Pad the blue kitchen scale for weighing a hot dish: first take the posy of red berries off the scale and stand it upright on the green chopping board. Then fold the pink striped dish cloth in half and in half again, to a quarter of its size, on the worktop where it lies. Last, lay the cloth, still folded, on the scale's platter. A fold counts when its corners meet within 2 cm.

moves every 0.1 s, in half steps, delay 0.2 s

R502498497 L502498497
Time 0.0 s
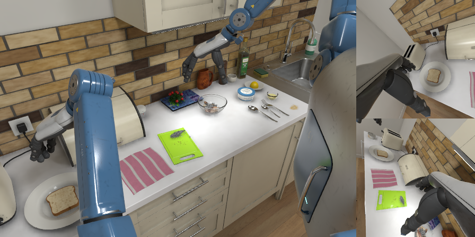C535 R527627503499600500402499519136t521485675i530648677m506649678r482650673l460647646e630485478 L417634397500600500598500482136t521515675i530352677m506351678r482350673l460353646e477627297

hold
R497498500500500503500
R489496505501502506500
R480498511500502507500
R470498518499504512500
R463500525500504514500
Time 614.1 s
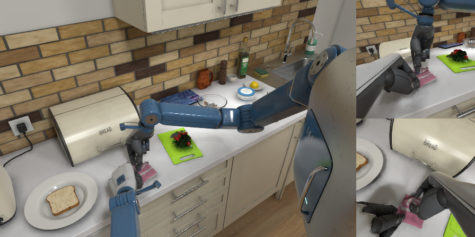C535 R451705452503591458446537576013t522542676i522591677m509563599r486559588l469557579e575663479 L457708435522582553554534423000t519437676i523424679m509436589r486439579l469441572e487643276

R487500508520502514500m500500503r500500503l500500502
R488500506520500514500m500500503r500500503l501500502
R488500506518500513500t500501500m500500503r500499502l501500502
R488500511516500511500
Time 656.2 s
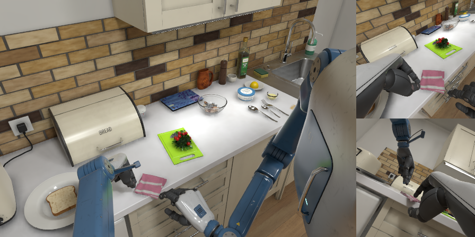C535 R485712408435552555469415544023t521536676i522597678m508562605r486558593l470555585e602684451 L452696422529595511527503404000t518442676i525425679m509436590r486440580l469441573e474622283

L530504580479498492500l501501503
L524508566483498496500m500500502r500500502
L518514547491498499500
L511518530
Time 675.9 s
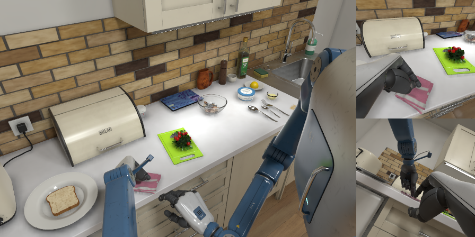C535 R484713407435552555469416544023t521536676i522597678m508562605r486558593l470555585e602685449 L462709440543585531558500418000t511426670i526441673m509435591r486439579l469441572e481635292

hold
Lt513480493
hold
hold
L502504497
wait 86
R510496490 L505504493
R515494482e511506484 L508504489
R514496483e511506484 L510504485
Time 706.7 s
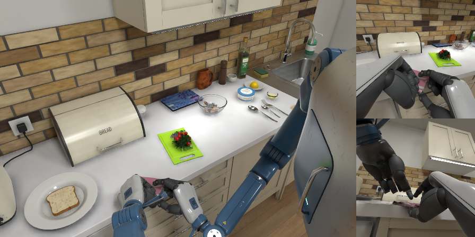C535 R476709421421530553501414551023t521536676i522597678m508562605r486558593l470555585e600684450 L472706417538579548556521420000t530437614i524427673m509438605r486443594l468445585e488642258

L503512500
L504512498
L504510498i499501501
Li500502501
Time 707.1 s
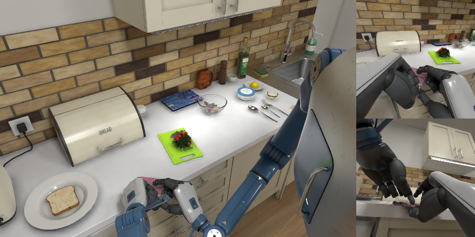C535 R476709421421530553501414551023t521536676i522597678m508562605r486558593l470555585e600684450 L474710417538579548556522420000t530437614i524427673m509438605r486443594l468445585e490644259

Li500503501
Rt502503500 Li500503501
Li500504500
Rt502504500 L503500500498500499500i501507499
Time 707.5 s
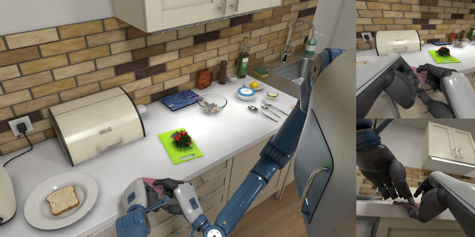C535 R476709421421530553501414551025t520533677i522597678m508562605r486558593l470555585e600684450 L474711417538579548556522420000t530437614i524429674m509438605r486443594l468445585e490644259

L501500498i501509499
Rt502506499 L501500496i502511498
Rt502506499 L497500493i502511496
Rt502507499 L497500493i502510496
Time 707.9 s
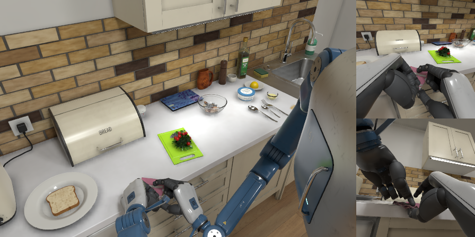C535 R476709421421530553501414551026t520533677i522597678m508562605r486558593l470555585e600684450 L474711417538579548557521420000t530437614i525434675m509438605r486443594l468445585e490644259

Rt502507499 L497500493i501509496
Rt501508499 L497500493i501505498
Li501506497
Li501505497
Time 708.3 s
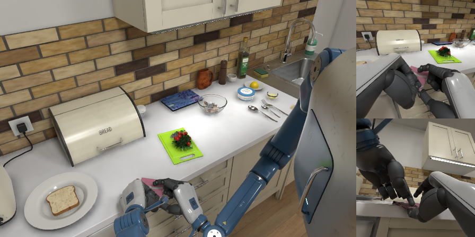C535 R476709421421530553501414551025t522533677i522597678m508562605r486558593l470555585e600684450 L473711416538579548557521420000t530438614i526442673m509438605r486443594l468445585e489643259

Rt501508498 Li501504498
Li500501500
Li500499501
Rt502504499 Li499498501
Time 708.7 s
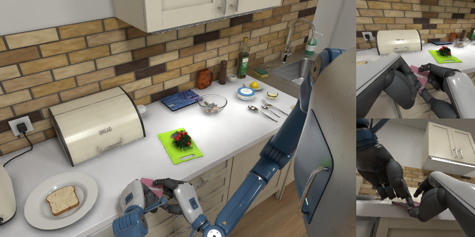C535 R476709421421530553501414551022t521537677i522597678m508562605r486558593l470555585e600684450 L472711416538579548557521420000t530438614i527446671m509438605r486443594l468445585e489643259

Li499495502
Rt503504500 Li498495501
Rt504504500 Li498495501
Li498494502
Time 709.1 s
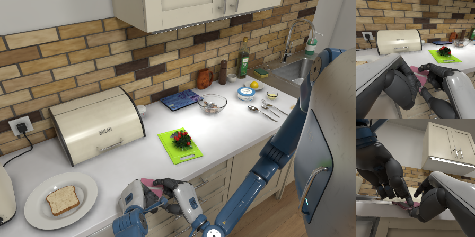C535 R476709421421530553502414551021t520537676i522597678m508562605r486558593l470555585e600684450 L472711416538579548557521420000t530439615i526441674m509438605r486443594l468445585e489643258

Li498493502
Rt505504499
Li498493502
L500494503i498492502
Rt505504499 L499486504i498491503
Rt505504500 L497482505i497490503
L495480504i498494502
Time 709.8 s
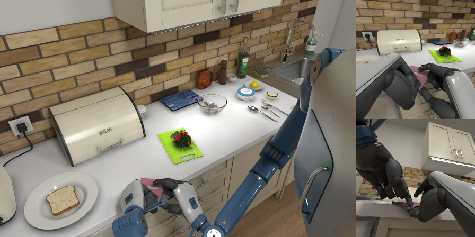C535 R476709421421530553502414551022t520536676i522597678m508562605r486558593l470555585e600684450 L472711416538579548557521420000t530439615i525438675m509438605r486443594l468445585e489643258

Rt503501500 L486472500498500499500i498494502
L478464497497500498500i498495501
Rt498497500 L472458495495500497500i499500500e473464508
Rt496497500 L472460495492500497500i500502500
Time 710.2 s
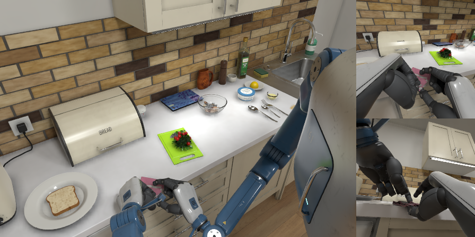C535 R476709421421530553502414551019t525539676i522597678m508562605r486558593l470555585e600684450 L470707416538579547557520420000t530438614i524431677m509438605r486443594l468445585e488641259

L471460497492500497500
L478466497
L488478496498502499500i500501500
Li500500501
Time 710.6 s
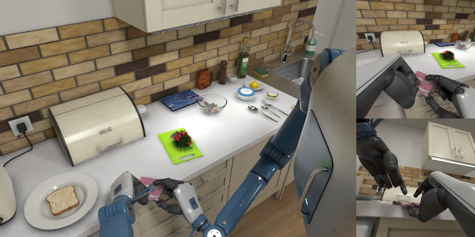C535 R476709421421530553501414551022t522537676i522597678m508562605r486558593l470555585e600684450 L464700415540580544557515420000t530437614i524432677m509438605r486443594l468445585e483634259

L503498500
hold
hold
hold
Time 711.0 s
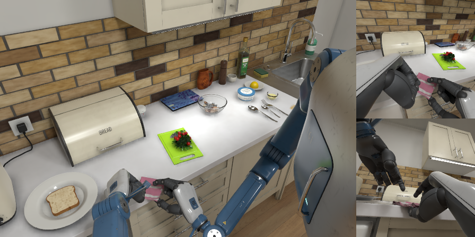C535 R476709421421530553501414551022t522536676i522597678m508562605r486558593l470555585e600684450 L462698415541580543557514419000t530437614i525433677m509438605r486443594l468445585e482633260

hold
L501498498
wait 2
L501496498
L485490494495498504500
L465480490490498510500
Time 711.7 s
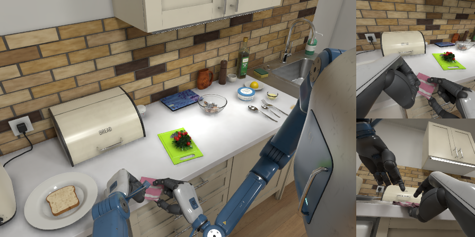C535 R476709421421530553501414551022t522536676i522597678m508562605r486558593l470555585e600684450 L462698415541580543557514419000t530437614i525433677m509438605r486443594l468445585e482633260

R498496499500500493500 L446468486484498516500
R496494499502500484500 L437464485482498519500
R493490500502498472500 L430462485481496521500
R493488500503496465500 L430464485479496519500e471442521
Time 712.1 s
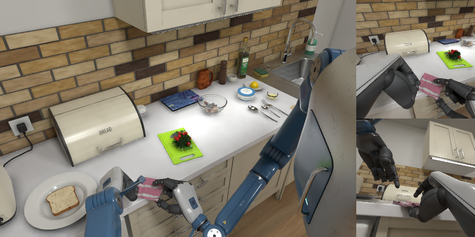C535 R475709421422533553499414551022t522536676i522597678m508562605r486558593l470555585e600684450 L454694413535586537557512419000t530437614i525433677m509438605r486443594l468445585e479628260

R492486501504496463500 L431462483479498519500
R492486501503496465500 L433462484481498521500
R493490500502496472500 L444470485483498517500
R495492497502498480500 L458476490487498515500
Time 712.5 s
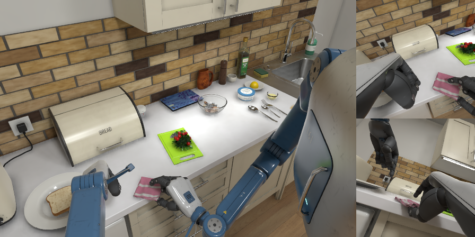C535 R474708421430549552477416549022t522536676i522597678m508562605r486558593l470555585e602683454 L438688409522594526557509418000t530437614i525433677m509438605r486443594l468445585e474617263

R500494497501498488500 L479486495
hold
hold
hold
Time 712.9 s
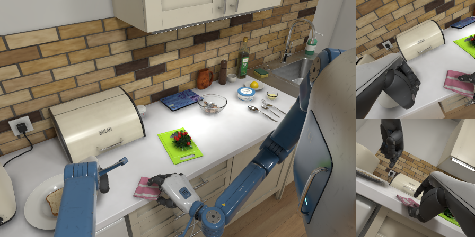C535 R473707421437558551465420548022t522536676i522597678m508562605r486558593l470555585e602682456 L430684407514597519557507419000t530437614i525433677m509438605r486443594l468445585e471611266

hold
R501500498t500503500i499497500
R502502497t500504500i499496500
R502504497i500495500
R505504496t500503500i500495500
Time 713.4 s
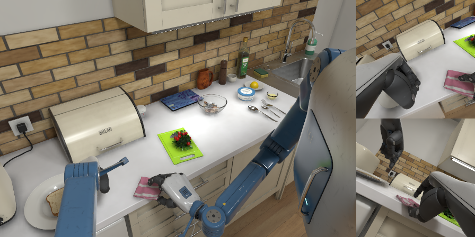C535 R473707421437558551466419548021t522537676i522597678m508562605r486558593l470555585e602682456 L430684407514597519557508419000t530437614i525433677m509438605r486443594l468445585e471611266

R505504496t500503500i500495500
R503502495i500495500
R502502497t499503500i500494500
R502504497t499503500i500494500
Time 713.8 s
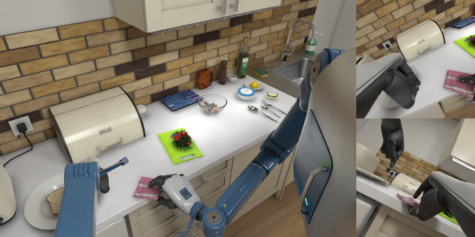C535 R474709421437558551466419548014t522542676i522591678m508562605r486558593l470555585e602682456 L430684407514597519557508419000t530437614i525433677m509438605r486443594l468445585e471611266

R503504495t500503500i501494500
R503504495t500503501i500494500
R505504496t500503500i500494500
R505504496t500505500i500494500
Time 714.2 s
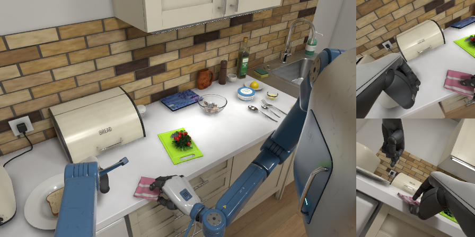C535 R474710420436558551466419548006t521545676i523584678m508562605r486558593l470555585e602682455 L430684407514597519557508419000t530437614i525433677m509438605r486443594l468445585e471611266

R505502496t500506500i501494500e491498499
R503502495i501494499
Rt500505500i501493499
R502500497t500506500 L501498498
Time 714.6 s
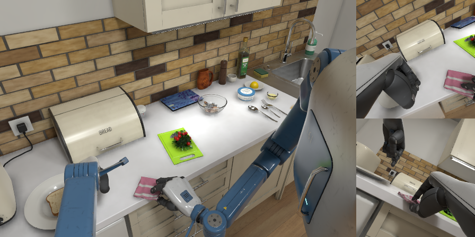C535 R474711419436558551466419548000t521550677i523577679m508562605r486558593l470555585e602682455 L430684407514597519557508419000t530437614i525433677m509438605r486443594l468445585e471611266

Rt500507499i500498499
Rt500508499
Rt500507498i501493498
Rt501514495i503483495m501500497r500500497l500500497
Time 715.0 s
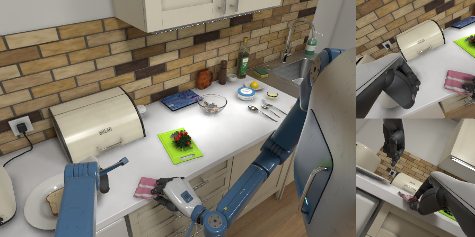C535 R474711419436558551466419548000t521554678i523577679m508562605r486558593l470555585e602682455 L430684407514597519557508419000t530437614i525433677m509438605r486443594l468445585e471611266

Rt502522492i504475491m501500495r500500496l501500496
Rt503525490i505473489r500500496
Rm500500495r500500496l501501496
Rm500500496r499500496
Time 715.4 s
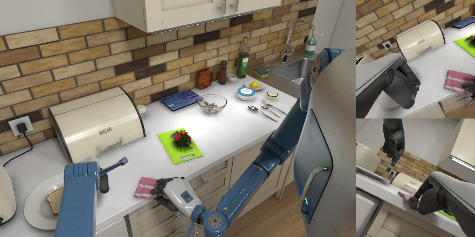C535 R474711419436558551466419548000t521555677i523576679m509562602r486557591l470556582e602682455 L430684407514597519557508419000t530437614i525433677m509438605r486443594l468445585e471611266

Rm500500496r499501496l501501497
Rm500500496r500501496l500501497
R500496500498500499500m500500496r500501496l500501497
R499484502495500497500m500500496r500501496l500501497
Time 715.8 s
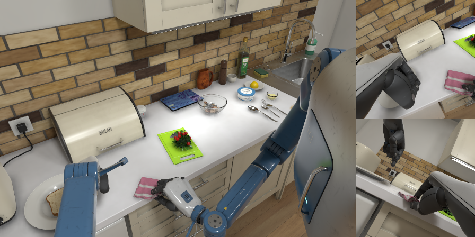C535 R474711419436558551466419548000t521555677i523576679m509562596r486558586l470557578e602682455 L430684407514597519557508419000t530437614i525433677m509438605r486443594l468445585e471611266

R498470506490500493500m500501496l500501497
R497460508489500492500r499502498l500501498
R496458509487500491500m500501498
R494454513484502491500r499502499l500501499
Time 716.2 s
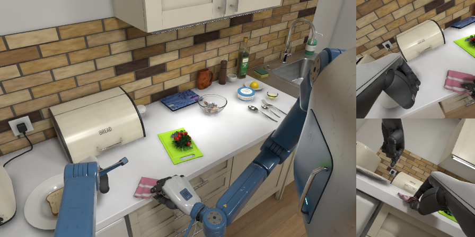C535 R474709420438561549464422551000t521555677i523576679m509563591r486559581l469558574e602682456 L430684407514597519557508419000t530437614i525433677m509438605r486443594l468445585e471611266

R490448518481502489500e485492514
R488442521479502488500r500501499e480492518
R487438525478504487500e477492516
R486436527478504487500e473494510
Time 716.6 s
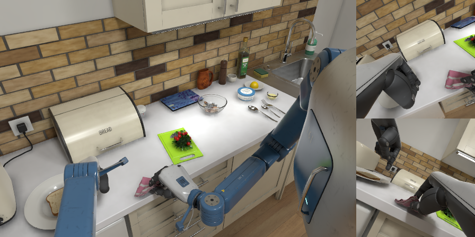C535 R473701422443570542459431560000t521555677i523576679m509564589r485561580l468560572e602681458 L430684407514597519557508419000t530437614i525433677m509438605r486443594l468445585e471611266

R487434530479506488500e470494508
R488436531482508490500e466496503
R487434532485510494500e461496500
R487432535486510495500
